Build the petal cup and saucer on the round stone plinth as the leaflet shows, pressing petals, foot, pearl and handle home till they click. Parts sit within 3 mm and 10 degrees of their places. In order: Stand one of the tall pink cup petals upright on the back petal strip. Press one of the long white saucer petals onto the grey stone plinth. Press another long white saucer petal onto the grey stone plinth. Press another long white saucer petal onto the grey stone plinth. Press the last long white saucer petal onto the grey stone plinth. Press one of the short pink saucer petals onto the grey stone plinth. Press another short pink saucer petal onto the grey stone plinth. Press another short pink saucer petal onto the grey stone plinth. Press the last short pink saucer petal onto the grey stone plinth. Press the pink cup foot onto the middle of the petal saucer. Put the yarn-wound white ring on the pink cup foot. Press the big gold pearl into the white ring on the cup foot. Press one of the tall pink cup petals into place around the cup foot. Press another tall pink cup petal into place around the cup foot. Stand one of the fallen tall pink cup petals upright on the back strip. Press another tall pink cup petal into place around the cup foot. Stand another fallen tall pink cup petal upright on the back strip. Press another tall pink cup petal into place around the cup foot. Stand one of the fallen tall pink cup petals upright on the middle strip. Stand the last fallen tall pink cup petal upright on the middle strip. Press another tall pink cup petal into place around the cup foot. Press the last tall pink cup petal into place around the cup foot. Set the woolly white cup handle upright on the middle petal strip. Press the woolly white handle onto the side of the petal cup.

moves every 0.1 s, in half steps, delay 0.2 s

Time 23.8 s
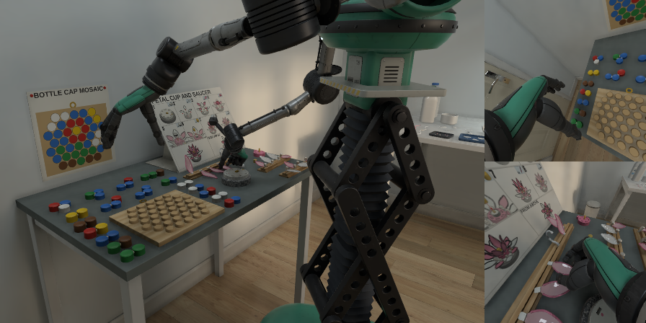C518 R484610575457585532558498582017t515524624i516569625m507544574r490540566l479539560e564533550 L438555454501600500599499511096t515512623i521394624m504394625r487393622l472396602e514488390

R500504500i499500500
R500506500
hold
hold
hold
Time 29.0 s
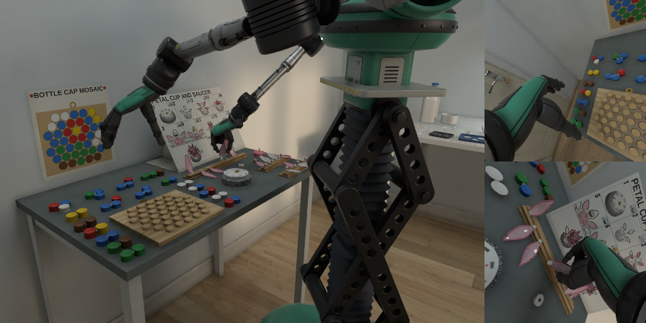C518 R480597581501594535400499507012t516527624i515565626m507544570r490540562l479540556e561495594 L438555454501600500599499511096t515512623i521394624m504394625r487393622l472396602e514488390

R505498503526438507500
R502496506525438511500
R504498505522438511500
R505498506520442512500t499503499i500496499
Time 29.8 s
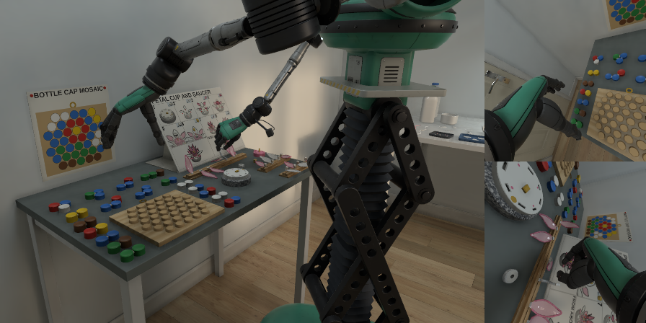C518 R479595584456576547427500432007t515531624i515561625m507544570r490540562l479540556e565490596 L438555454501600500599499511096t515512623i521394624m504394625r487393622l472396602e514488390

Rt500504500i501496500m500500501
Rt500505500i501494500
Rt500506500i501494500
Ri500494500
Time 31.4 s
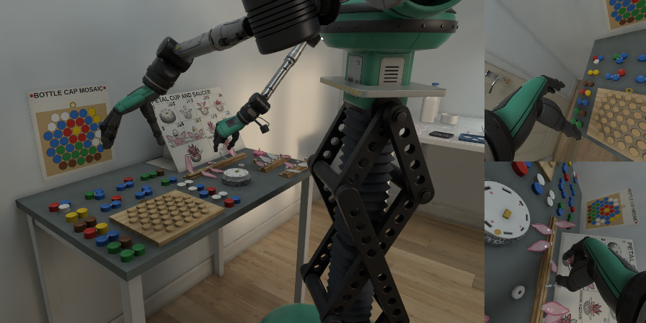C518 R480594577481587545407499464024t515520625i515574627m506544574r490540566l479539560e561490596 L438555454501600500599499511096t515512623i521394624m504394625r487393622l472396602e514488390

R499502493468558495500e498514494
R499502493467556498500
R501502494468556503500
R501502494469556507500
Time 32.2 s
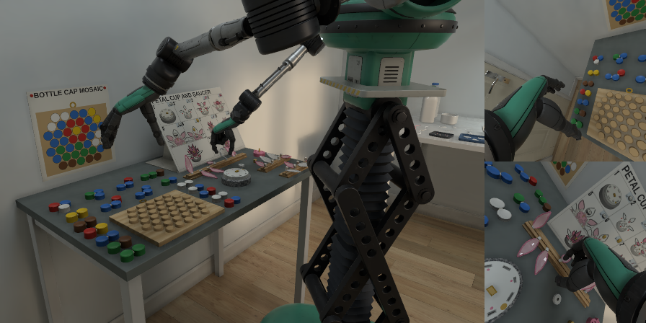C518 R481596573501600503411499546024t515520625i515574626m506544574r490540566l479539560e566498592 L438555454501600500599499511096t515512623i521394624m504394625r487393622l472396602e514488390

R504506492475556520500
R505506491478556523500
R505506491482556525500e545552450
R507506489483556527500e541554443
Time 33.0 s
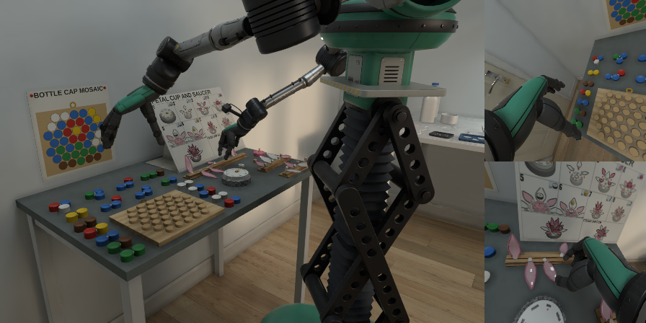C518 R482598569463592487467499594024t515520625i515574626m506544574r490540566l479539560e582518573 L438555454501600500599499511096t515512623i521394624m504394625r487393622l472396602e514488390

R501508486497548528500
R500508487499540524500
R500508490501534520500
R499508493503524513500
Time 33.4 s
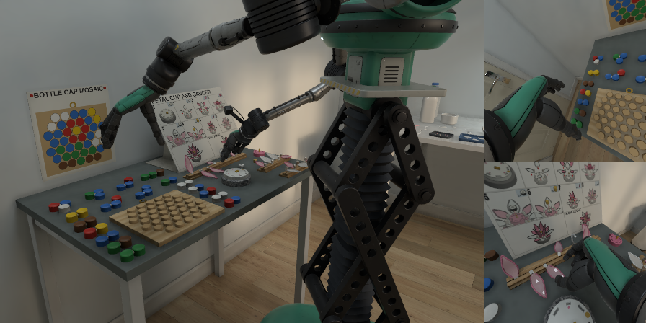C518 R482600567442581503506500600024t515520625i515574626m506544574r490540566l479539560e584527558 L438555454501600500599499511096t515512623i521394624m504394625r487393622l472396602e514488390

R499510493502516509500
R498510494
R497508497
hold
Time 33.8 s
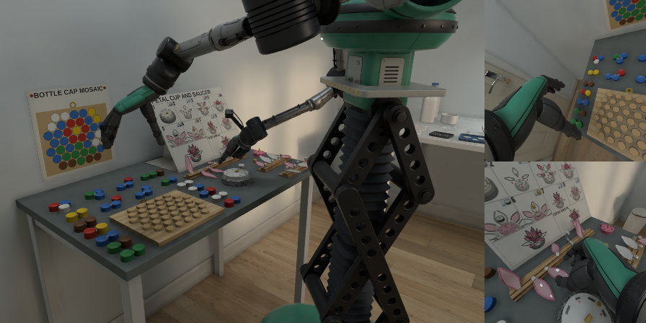C518 R482601566437577512518500598024t515520625i515574626m506544574r490540566l479539560e583530551 L438555454501600500599499511096t515512623i521394624m504394625r487393622l472396602e514488390

hold
hold
R497510500500500497500
R494520502501500494500
R490530503
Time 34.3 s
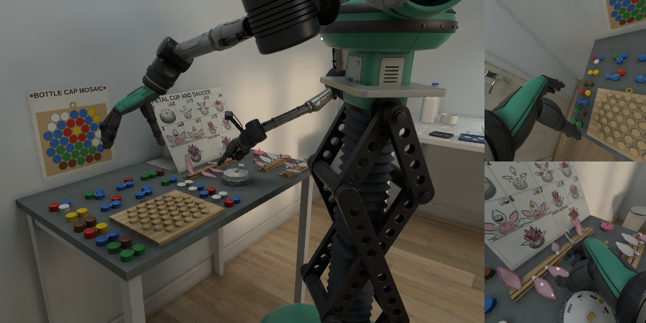C518 R482602566437577512518500598024t515520625i515574626m506544574r490540566l479539560e582531551 L438555454501600500599499511096t515512623i521394624m504394625r487393622l472396602e514488390

R487532503499500496500
R487530503
R487524503e475504498
R491518502e479502499
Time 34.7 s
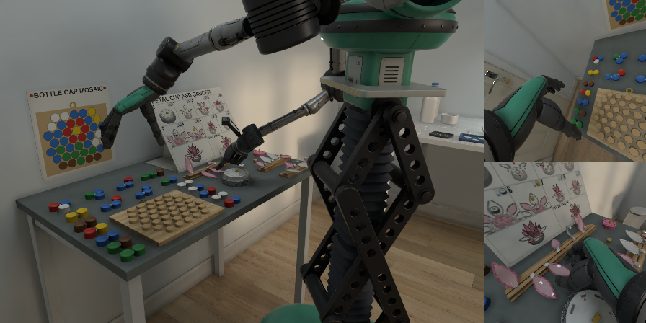C518 R480608566440579512518499598024t515520625i515574626m506544574r490540566l479539560e577532549 L438555454501600500599499511096t515512623i521394624m504394625r487393622l472396602e514488390

R494512502e484502500
R497508500
hold
Rt499500500
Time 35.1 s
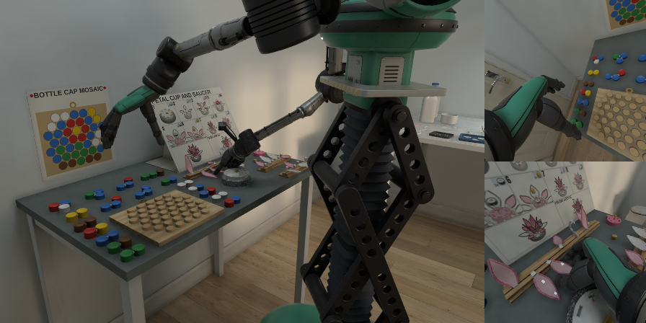C518 R478612567440579512519499598024t516520625i515574626m506544574r490540566l479539560e574533549 L438555454501600500599499511096t515512623i521394624m504394625r487393622l472396602e514488390

Rt499506500i500493500
hold
Ri500493500
Rt499505500i500492499
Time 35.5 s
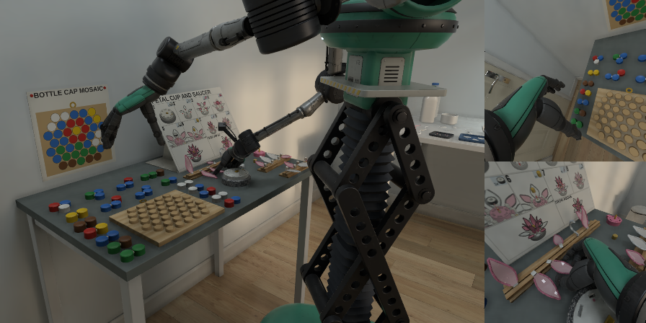C518 R478612566440579512518499598019t516523625i515570626m506544574r490540566l479539560e574533549 L438555454501600500599499511096t515512623i521394624m504394625r487393622l472396602e514488390

Rt499505499i500492499
Rt499505500i500492500
Rt499503499i500496499
Rt500501499i500499499
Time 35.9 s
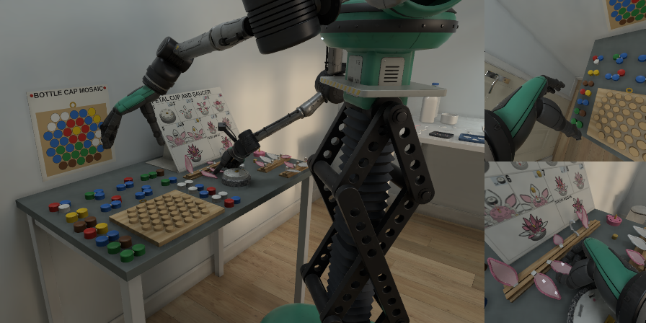C518 R478612566440579512518499598013t516526625i515564626m506544574r490540566l479539560e574533549 L438555454501600500599499511096t515512623i521394624m504394625r487393622l472396602e514488390

Rt501500500i500501499
Rt500499500i500502500
Rt500498500i500503500
Rt500498500i500504500
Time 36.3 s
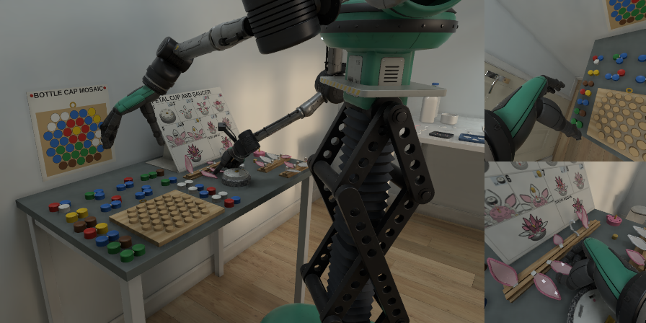C518 R478612566440579512518499598014t517525625i515565626m506544574r490540566l479539560e574533549 L438555454501600500599499511096t515512623i521394624m504394625r487393622l472396602e514488390

Rt500497500
Rt499497500i499504500
Rt499497500
Rt498497500i499504500
R500504500i500503501
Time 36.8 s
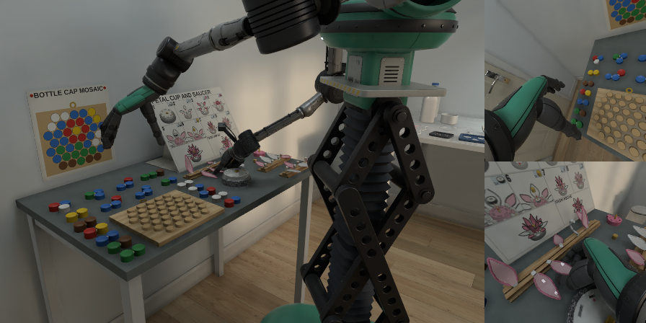C518 R478612566440579512518499598019t517522624i515569625m506544574r490540566l479539560e574533549 L438555454501600500599499511096t515512623i521394624m504394625r487393622l472396602e514488390

hold
Rt498501500
R498504501t498504499i499498499m500500499r500500499l500500499
Rt498505499i499497499m500500498r500500498l500501498
Rm500500497r500500497
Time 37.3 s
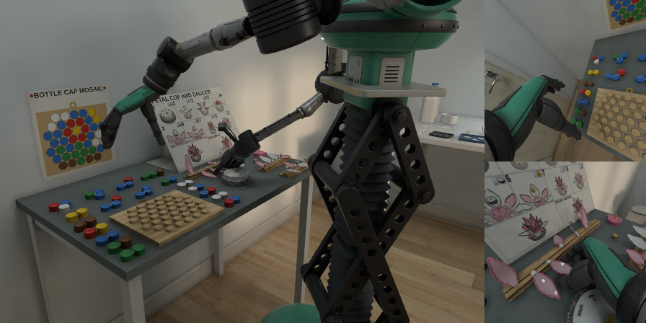C518 R478612566440579512519499598019t517522624i516569626m506544574r490540566l479539560e574533549 L438555454501600500599499511096t515512623i521394624m504394625r487393622l472396602e514488390

Rt499503500m500500497l500501498
R500504500
hold
hold
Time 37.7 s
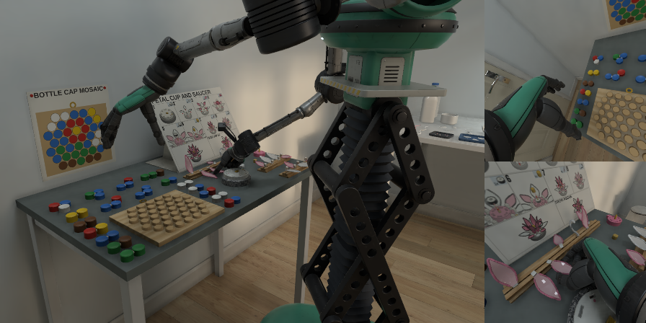C518 R478612566440579512519499598015t516526624i515567625m506544571r491540563l478540557e574533549 L438555454501600500599499511096t515512623i521394624m504394625r487393622l472396602e514488390

R500500500
R500494500t499501500i500498500m500500499r499501499l500500499
R500488500
R498484501t499502500
R501486502i500498500
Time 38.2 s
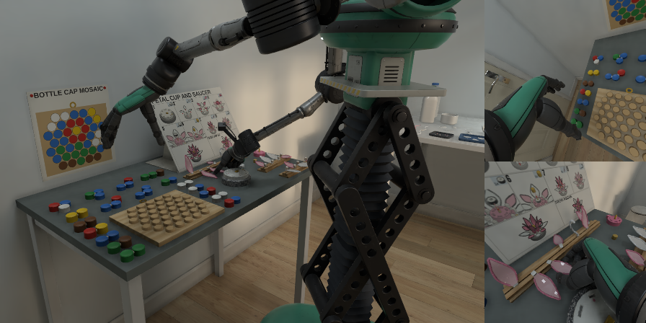C518 R478611566440579512518499598014t516526624i515566625m506544570r490541562l478540556e574533549 L438555454501600500599499511096t515512623i521394624m504394625r487393622l472396602e514488390

Rt500503500l501500500
R500496500i500497500
hold
Rt501503499i501496499
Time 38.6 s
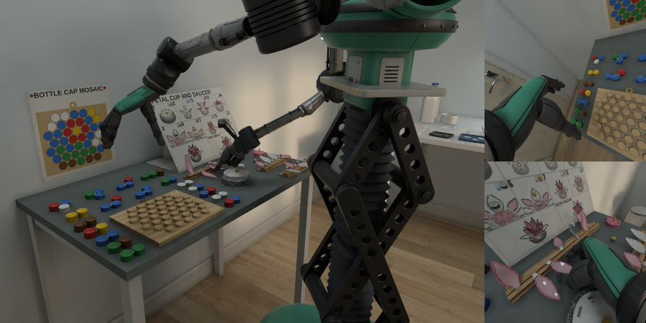C518 R478609567440579512518499598013t515527624i515566626m506544569r490541562l479540556e575532549 L438555454501600500599499511096t515512623i521394624m504394625r487393622l472396602e514488390

Rt501504499i501495499
R500498500i500496499
R500492500
R498484501t500503500m500500501
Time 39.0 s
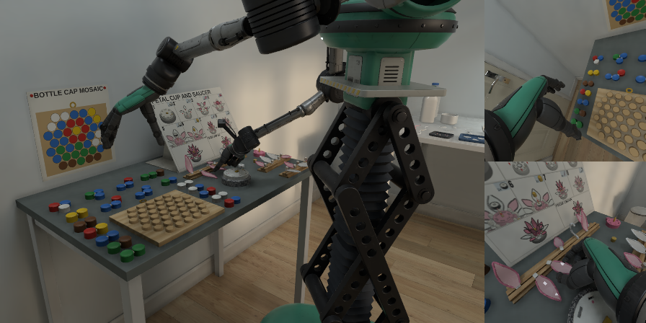C518 R478609567440579512518499598013t516527624i516566625m506544569r490541562l479540556e575532549 L438555454501600500599499511096t515512623i521394624m504394625r487393622l472396602e514488390

R494476505
R490474510500496497500
R490478510499486493500
R494486508499474486500i500497499r500499501l500499501
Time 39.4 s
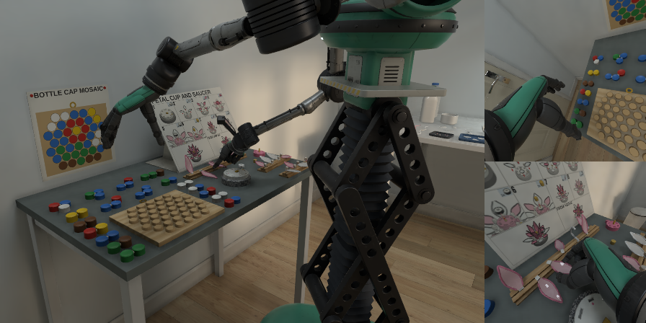C518 R476604568441580511516499599013t516527625i515565625m506544570r490541562l479540556e576532551 L438555454501600500599499511096t515512623i521394624m504394625r487393622l472396602e514488390

R495492507499462480500
R495492507499456477500m500500501e504470567
R496490508502448475500e497460578
R494490508504444473500e488454580
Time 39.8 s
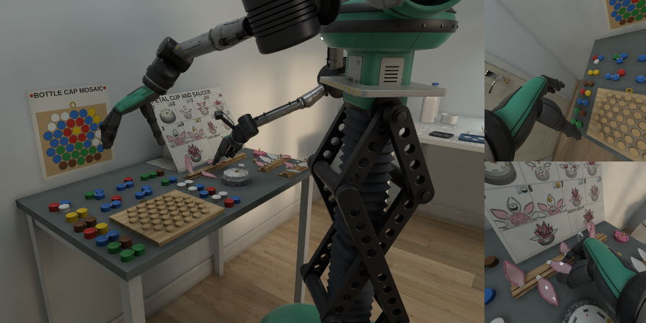C518 R475603569450587498494499600013t516527625i515566625m506544570r490540563l478539557e577527560 L438555454501600500599499511096t515512623i521394624m504394625r487393622l472396602e514488390

R492490509508442472500
R492492506510442471500
R491490505512440474500
R491490505515440474500
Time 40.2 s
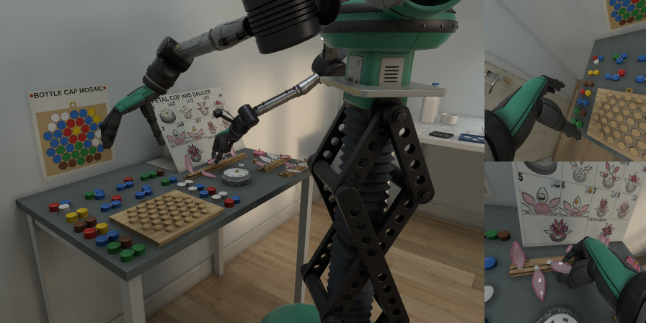C518 R474601570471595486455499589013t516527625i515566625m507543571r490540563l478539557e573518575 L438555454501600500599499511096t515512623i521394624m504394625r487393622l472396602e514488390

R494492505518442478500
R494492505521442478500
R494492502523442481500
R493490504523440484500
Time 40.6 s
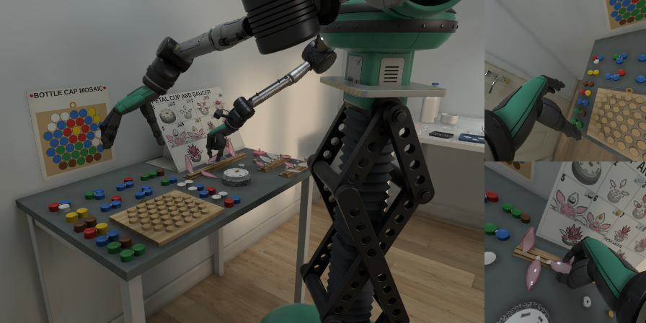C518 R473600570493599491423500563013t516527625i515566625m507543571r490540563l478539557e566509585 L438555454501600500599499511096t515512623i521394624m504394625r487393622l472396602e514488390

R496492501525440487500
R496494501527442488500
R496494498528442493500
R496494501527442496500
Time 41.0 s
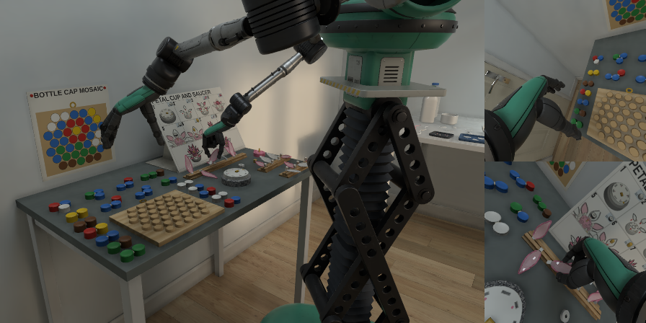C518 R472598571503600509403501526013t516527625i515566625m507543571r490540563l478539557e559502590 L438555454501600500599499511096t515512623i521394624m504394625r487393622l472396602e514488390

R497494500527440498500
R500494500527442501500
R500494500528442506500
R501496502528442508500
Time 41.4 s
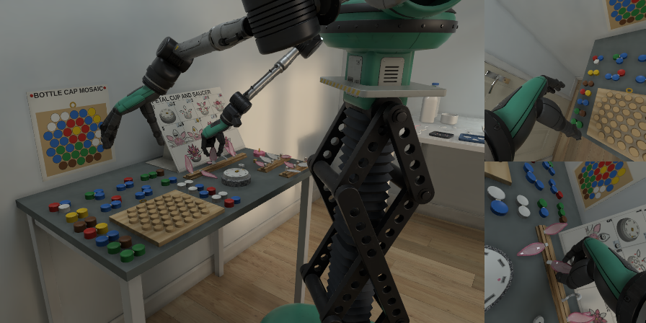C518 R471597572497596529401501485013t516527625i515566625m507543571r490540563l478539557e556497592 L438555454501600500599499511096t515512623i521394624m504394625r487393622l472396602e514488390

R501496502526440510500e498480510
R501496504526442512500
R499496506521446513500
R501498504517452514500
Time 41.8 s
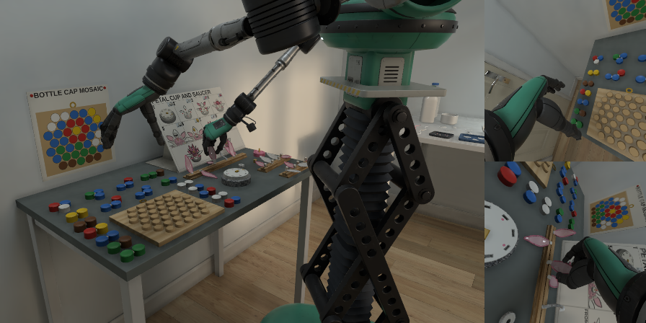C518 R470596573475587542416502446013t516527625i515566625m507543571r490540563l478539557e556494594 L438555454501600500599499511096t515512623i521394624m504394625r487393622l472396602e514488390

R497498505513462513500
R496502508509474508500
R494510508505486506500
R498520504
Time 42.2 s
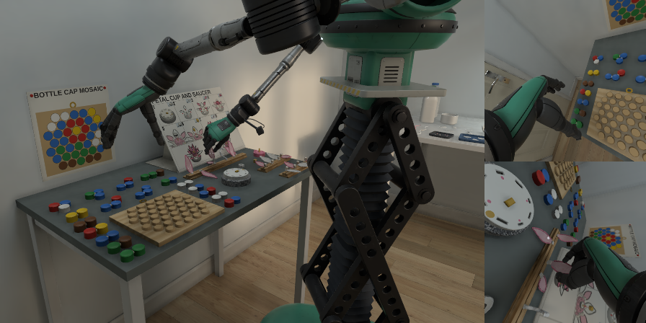C518 R469595574457580541433502425013t516527625i515566625m507543571r490540563l478539557e561495594 L438555454501600500599499511096t515512623i521394624m504394625r487393622l472396602e514488390

R500518500
R499510498
hold
hold
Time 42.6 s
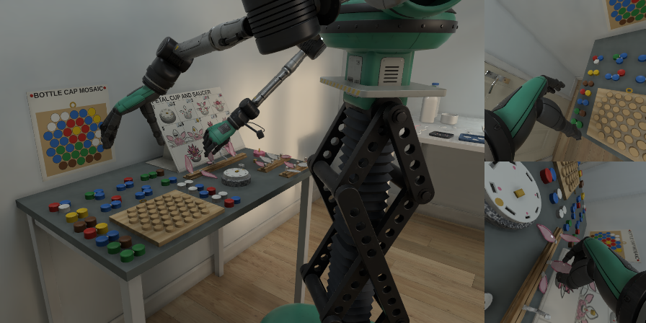C518 R468598575455579541435502424013t516527625i515566625m507543571r490540563l478539557e563500591 L438555454501600500599499511096t515512623i521394624m504394625r487393622l472396602e514488390

hold
hold
R495500497502502499500t500504499
R489502496505504496500m500500499r500501499l501501499
R487502500506504495500
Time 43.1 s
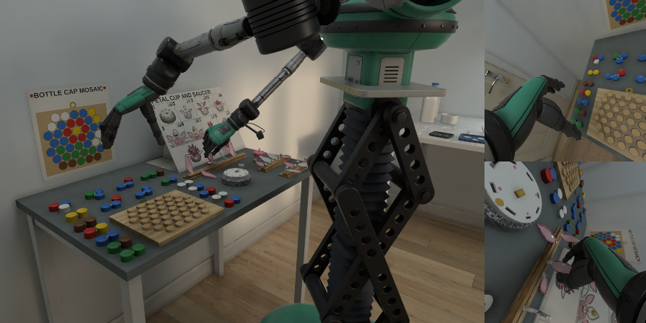C518 R468599574455579542434503425012t516527625i515566625m507543571r490540563l478539557e562500591 L438555454501600500599499511096t515512623i521394624m504394625r487393622l472396602e514488390

R494504505
R500504503
R503504500
R502504499
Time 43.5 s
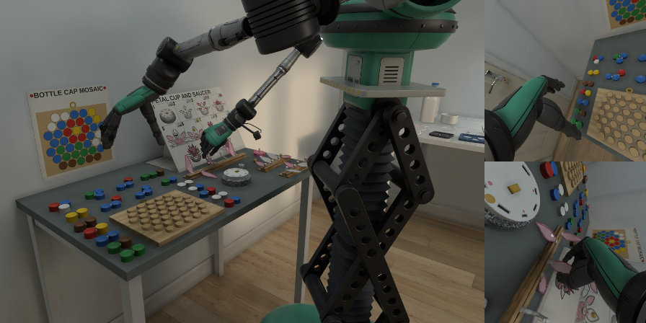C518 R466599575458579544433506426012t516527625i515566625m507543570r490541562l479540556e557498592 L438555454501600500599499511096t515512623i521394624m504394625r487393622l472396602e514488390

R500508500
R499510498
R500512500
R502512499
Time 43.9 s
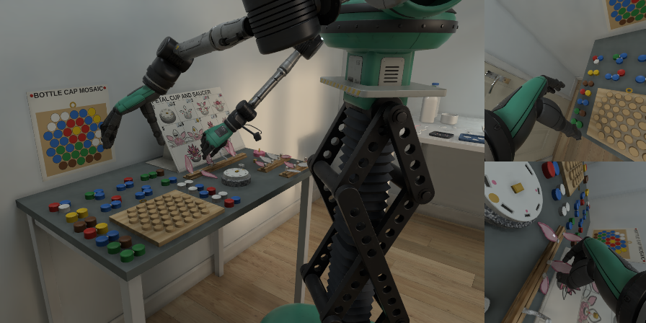C518 R466601575458579544433506426012t515527624i515566625m507543570r490541562l479540556e558500591 L438555454501600500599499511096t515512623i521394624m504394625r487393622l472396602e514488390

R500508500
hold
R500500500
hold
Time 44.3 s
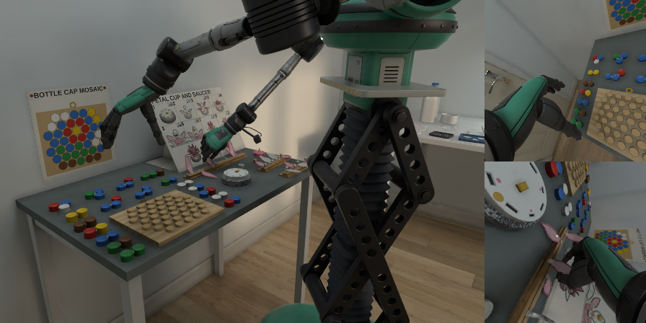C518 R467603575458579544433506426012t515528624i515566625m507543570r490541562l479540556e558502590 L438555454501600500599499511096t515512623i521394624m504394625r487393622l472396602e514488390

hold
R500492500
R500484500
R501480502
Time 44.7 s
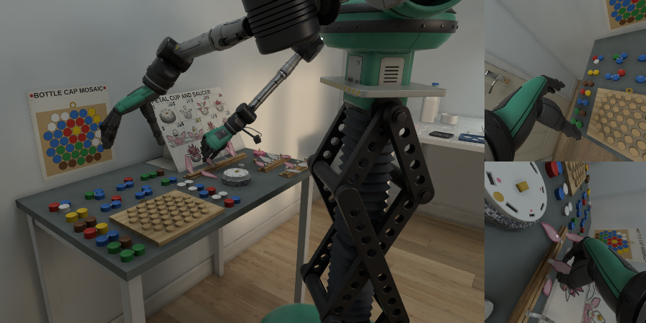C518 R467602575458579544433506426012t515528624i515566625m507543570r490541562l479540556e558501590 L438555454501600500599499511096t515512623i521394624m504394625r487393622l472396602e514488390

R500484500
R500488500
R500492500
hold
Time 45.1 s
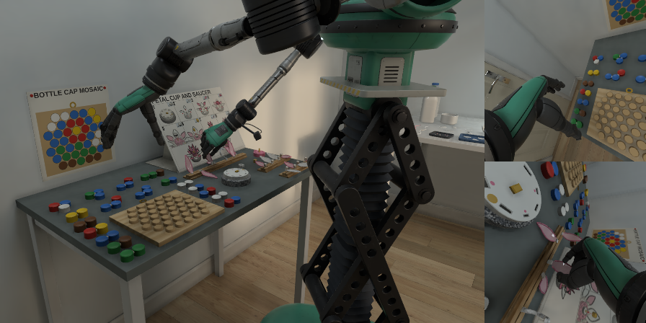C518 R466599575458579544433506426012t515528624i515566625m507543570r490541562l479540556e557498592 L438555454501600500599499511096t515512623i521394624m504394625r487393622l472396602e514488390

R500498500
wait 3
R500500500501502502500
R500500500505502503500
R500500497508504506500e505508496
